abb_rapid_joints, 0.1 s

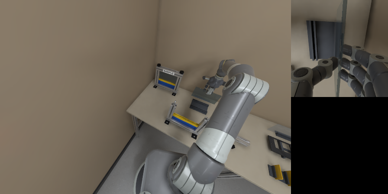R joints 28 50 11 62 -30 75 -18, 732 -274 178, 8 -3 -100, 93 -35 9, 0, tips 0 -13 175, 30 10 178, 0 10 178, -30 9 178. Torso joints 806. Base. Camera 18 171 822, 64 12 -76, 19 -98 0
MoveAbsJ [27.9,50.2,10.9,61.6,-30.4,75.5,-18.2], vmax, fine, tool0;
g_MoveTo 0.0;
Set_thumb [0.0,-13.2,175.2];
Set_index [30.3,10.0,177.6];
Set_middle [0.0,9.8,177.6];
Set_ring [-30.3,9.2,178.0];
Set_torso [805.7];
Set_base [0.0,0.0,0.0];

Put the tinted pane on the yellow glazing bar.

MoveAbsJ [28.0,45.2,11.2,67.9,-29.5,73.9,-16.7], vmax, fine, tool0;
Set_thumb [0.0,15.4,159.2];
Set_index [30.3,-4.7,171.2];
Set_middle [0.0,-4.7,171.2];
Set_ring [-30.3,-7.6,170.1];
